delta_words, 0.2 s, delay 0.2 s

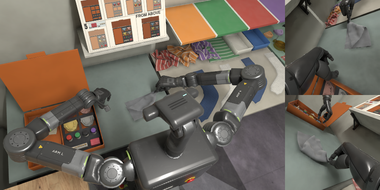R 165 1037 654, -38 92 6, -91 -39 13, 0, tips 11 42 124, 18 49 125, 6 45 62, -10 43 56, -22 42 51. L -138 995 533, 0 100 0, -48 0 -88, 25, tips 15 -19 124, 16 -74 126, 6 -43 74, -10 -41 66, -22 -39 60. Base. Camera 1901, 6 86 51, 100 -7 0

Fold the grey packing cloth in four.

R right 14 down 22 away 8 tipaway 1 tipleft 3t505513495i501489495m500500500r500500500l501499501 L right 0 close 1t500500501i500500500m500500500r500501501l500500500 B500500500
